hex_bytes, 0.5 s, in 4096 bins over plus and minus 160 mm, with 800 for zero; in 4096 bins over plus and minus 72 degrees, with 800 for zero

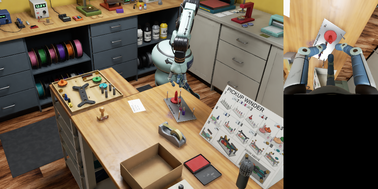R 217 880 1413, 0 100 1, 96 0 26, 28, tips 0 -22 147, 19 11 147, -19 11 146. Base. Camera 1824, 0 56 83, 100 -1 0

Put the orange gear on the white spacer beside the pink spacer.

800800800800800800CCA8008008008008008008008008004D3910800
